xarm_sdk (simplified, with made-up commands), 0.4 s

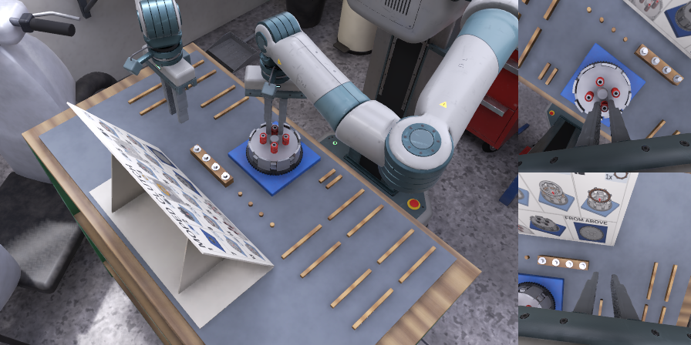R 615 -166 111, 0 0 -100, -2 -100 0, 26. L 470 8 94, 0 0 -100, 71 -71 0, 16. Camera 976 531 909, -39 -45 -81, -75 66 -1
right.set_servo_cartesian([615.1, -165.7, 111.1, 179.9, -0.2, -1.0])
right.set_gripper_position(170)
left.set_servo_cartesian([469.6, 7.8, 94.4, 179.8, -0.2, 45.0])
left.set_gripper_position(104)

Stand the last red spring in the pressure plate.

right.set_servo_cartesian([615.3, -165.6, 110.9, 179.9, -0.1, -1.0])
left.set_servo_cartesian([469.7, 7.1, 94.6, 179.9, 0.0, 45.0])
left.set_gripper_position(203)
